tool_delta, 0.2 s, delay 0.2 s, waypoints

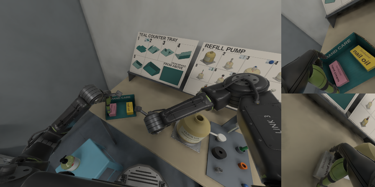R 110 517 255, 0 100 0, 67 0 75, 72, tips 15 -12 123, 15 106 124, 7 44 74, -10 40 66, -22 39 59. L -191 465 369, 0 100 0, 11 0 -99, 70, tips 14 11 123, 15 -105 124, 6 -44 67, -10 -41 59, -22 -41 53. Base. Head 8 45. Camera 1346, 0 71 71, 100 0 0

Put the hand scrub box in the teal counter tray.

R500500502500500500499t500500501i499501500m500500499r500500500l500500500 L482506461500500509502t500502499i500499500m500500506r500500505l500500503 B500500500 E499500
